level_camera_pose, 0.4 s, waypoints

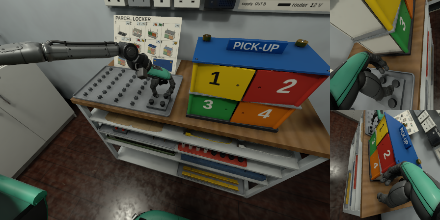R 489 196 187, 0 100 1, -70 -1 71, 25, tips 15 27 125, 24 67 126, 6 67 125, -10 41 66, -21 39 60. L -23 381 440, 0 100 -1, -93 0 -36, 38, tips 15 -20 124, 24 -73 125, 7 -73 125, -10 -40 67, -21 -39 60. Base. Head 15 40. Camera 480, -3 74 67, 100 4 0
R622549297500600501430499571025t500500500i500500500m500500500r500500500l500500500 L494595360500600499407500464038t500500500i500500500m500500500r500500500l500500500 B500500500 E500500

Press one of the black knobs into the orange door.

R622549297500600500430499571025t500501500 L493605361500600500402500482037
